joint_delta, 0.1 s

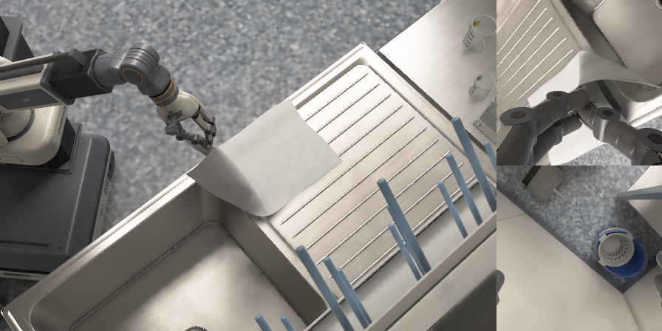R joints -18 109 225 0 -109 -72, 629 23 1023, 0 0 -100, 0 100 0, 126, tips 0 -75 146, 12 74 147, -12 74 147. L joints 81 123 109 8 -90 15, 180 733 1146, 23 52 -82, 12 -86 -50, 0, tips 0 9 145, 12 0 146, -12 -4 146. Torso joints 548. Camera 808 888 2418, -41 -4 -91, -9 100 0

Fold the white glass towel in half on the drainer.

L505498502503501496500t500495498i500503499m500506498
